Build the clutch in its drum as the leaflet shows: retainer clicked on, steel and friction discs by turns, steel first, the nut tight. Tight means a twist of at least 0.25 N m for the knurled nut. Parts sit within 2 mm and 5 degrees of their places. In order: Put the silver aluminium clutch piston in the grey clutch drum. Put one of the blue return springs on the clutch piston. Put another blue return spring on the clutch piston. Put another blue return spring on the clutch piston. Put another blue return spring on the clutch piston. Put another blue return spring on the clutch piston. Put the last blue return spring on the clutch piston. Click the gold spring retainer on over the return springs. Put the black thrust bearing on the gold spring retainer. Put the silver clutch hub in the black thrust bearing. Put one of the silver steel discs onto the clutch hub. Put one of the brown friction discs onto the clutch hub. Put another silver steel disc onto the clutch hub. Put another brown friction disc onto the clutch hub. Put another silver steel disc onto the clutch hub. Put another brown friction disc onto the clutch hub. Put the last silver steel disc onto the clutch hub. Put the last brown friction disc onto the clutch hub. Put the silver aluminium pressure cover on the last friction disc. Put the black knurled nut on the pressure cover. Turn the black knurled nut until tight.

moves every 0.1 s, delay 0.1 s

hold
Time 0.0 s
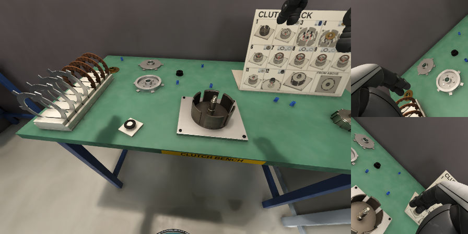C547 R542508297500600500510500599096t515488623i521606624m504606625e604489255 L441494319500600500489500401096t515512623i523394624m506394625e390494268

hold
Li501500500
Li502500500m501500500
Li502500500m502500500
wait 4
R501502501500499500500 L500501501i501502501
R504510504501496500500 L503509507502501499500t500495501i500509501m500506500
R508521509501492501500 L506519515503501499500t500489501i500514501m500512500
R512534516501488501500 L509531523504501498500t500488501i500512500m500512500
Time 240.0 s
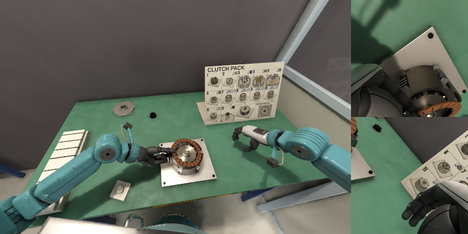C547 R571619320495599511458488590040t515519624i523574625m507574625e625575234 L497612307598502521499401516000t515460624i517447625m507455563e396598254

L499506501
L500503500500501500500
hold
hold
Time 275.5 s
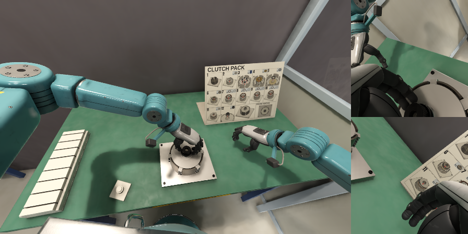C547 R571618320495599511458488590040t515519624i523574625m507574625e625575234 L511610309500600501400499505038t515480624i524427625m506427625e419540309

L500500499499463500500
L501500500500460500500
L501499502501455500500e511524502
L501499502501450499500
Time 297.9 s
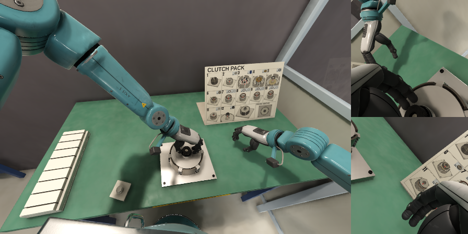C547 R571619320495599511458488590040t515519624i523574625m507574625e625575234 L512611309501600500401501487039t515480625i524426626m506426625e445505304

L501500501500456500500e522492493
L499501500500464501500
L498501500
L499500500500497500500
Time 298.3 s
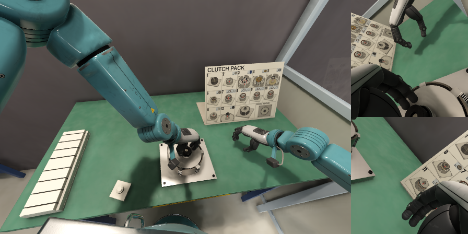C547 R571619320495599511458488590040t515519624i523574625m507574625e625575234 L511611309500600500419500442039t515480625i524426626m506426625e453502302

L500500500
L501500500500500500500
L501500500
Lt500494500i500505500m500504500
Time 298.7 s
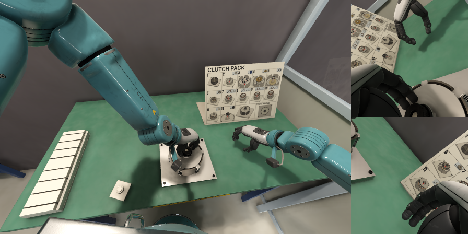C547 R571619320495599511458488590040t515519624i523574625m507574625e625575234 L511611309500600500420500440039t515480625i524426626m506426625e454502301

Li500506500m500505500
Lt500494500i500506500m500505500
Lt500499500i500506500m500505500
Li500506500m500505500
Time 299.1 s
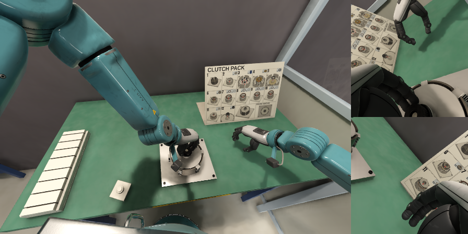C547 R571619320495599511458488590040t515519624i523574625m507574625e625575234 L511611309500600500420500440030t515476625i524432626m506431625e454502301

Lt500495499i499503499m500501500
Lt502479494i498508497m500507497
Lt503465488i497515495m499513494
L500500500500508500500t504460483i497519493m499518492e488505505
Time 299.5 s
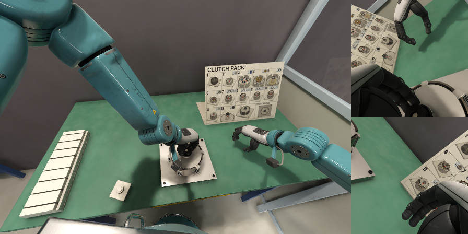C547 R571619320495599511458488590040t515519624i523574625m507574625e625575234 L511611309500600500420500440028t515476625i524434625m506432625e454502301

L500500500500528500500t504462484e470512511
L501500500500546500500t505461483
L501500500500554500500m500519492
L500500500500556500500
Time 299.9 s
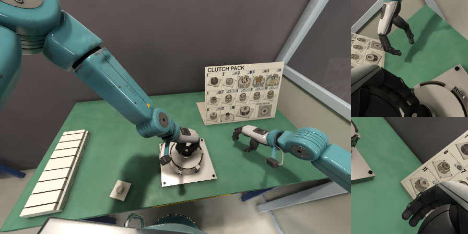C547 R571619320495599511458488590040t515519624i523574625m507574625e625575234 L512611309500600500404500471026t515474624i523435625m505432625e445506305

L501500499500556500500e492525510
L501500499499556500500e496538513
Re500501500 L500500498499556500500e500547513
L500500498500556501500t502461483e510552511
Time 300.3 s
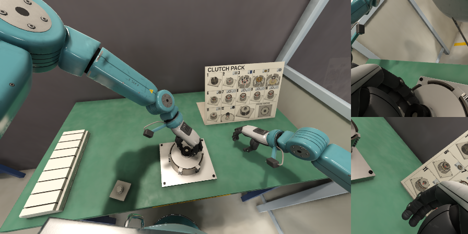C547 R571618320495599511458488590040t515519624i523574625m507574625e625575234 L512611309501600500412501548026t517475625i524434625m506433625e440516309

L499500499501556501500e524543506
L498500499501556501500
L498500499500556501500t498463484i498521493
L498500499500548501500e537516494
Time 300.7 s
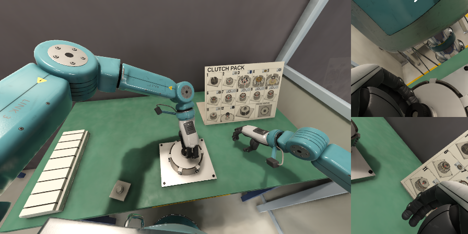C547 R571619320495599511458488590040t515519624i523574625m507574625e624575234 L511611309501600500472500596026t520474624i523433625m505433625e448533311

L497500499500528501500
Lt493463484
hold
Lt490463484
